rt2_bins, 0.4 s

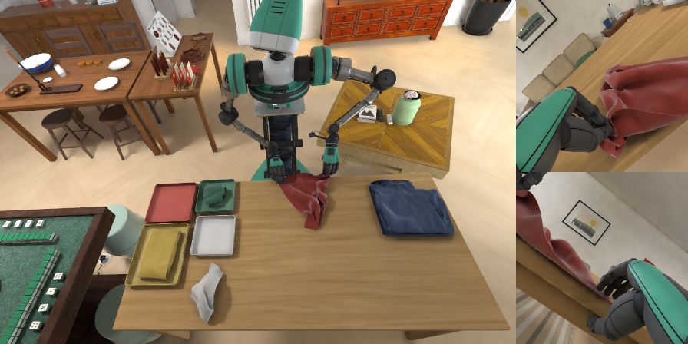R 389 -9 -9, 78 11 -61, 61 9 79, 40, tips 15 19 125, 21 74 125, 4 74 125, -12 75 122, -27 77 109. L 406 213 64, 27 -5 -96, -95 17 -27, 0, tips 14 -47 123, 21 -47 124, 4 -54 126, -13 -47 122, -28 -49 109. Base. Camera 1188 -31 1108, -61 -8 -79, -1 100 -9

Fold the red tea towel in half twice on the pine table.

0 129 124 134 128 128 145 149 128 128 128 128 128 128 128 128 128 128 128 128 128 128 128 128 128 128 128 128 128 253 128 128 128 128 128 128 128 128 128 128 128 128 128 128 128 128 128 128
